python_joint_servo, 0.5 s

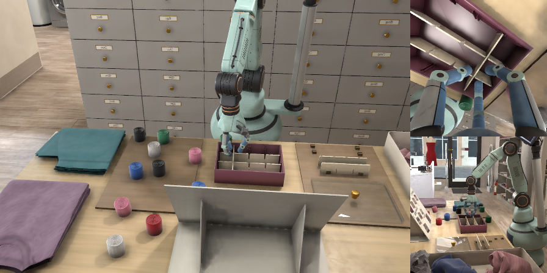R joints 11 1 127 10 42 70, 332 -43 83, 2 8 -100, 3 -100 -8, 30, tips 0 -23 146, 20 11 147, -20 11 147. Torso joints 180. Base. Camera 1454 -8 822, -85 -10 -52, -11 99 -1
arm.servo_j([0.188, 0.014, 2.210, 0.178, 0.738, 1.228])
arm.gripper.move(0.030)
arm.move_thumb(0.000, -0.023, 0.146)
arm.move_index(0.020, 0.011, 0.147)
arm.move_middle(-0.020, 0.011, 0.147)
torso.move(0.180)
base.move(0.000, 0.000, 0.000)

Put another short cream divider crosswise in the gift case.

arm.servo_j([0.010, -0.066, 2.188, 0.106, 0.836, 1.248])
arm.move_thumb(0.000, -0.023, 0.147)
